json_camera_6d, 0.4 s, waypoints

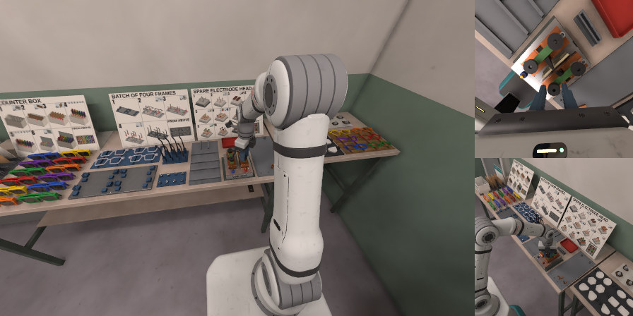R 34 -9 755, 0 72 70, 49 -61 63, 30. Base. Camera 616, 0 -71 -70
{"arm": {"position": [0.034, -0.009, 0.755], "rotation": [-0.873, -0.343, 0.347, 0.488, -0.607, 0.627], "gripper": 0.030}, "base": [0.000, 0.000, 0.000]}

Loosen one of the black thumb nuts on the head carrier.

{"arm": {"position": [0.034, -0.010, 0.755], "rotation": [-0.444, -0.626, 0.641, 0.896, -0.308, 0.320], "gripper": 0.020}, "base": [0.000, 0.000, 0.000]}
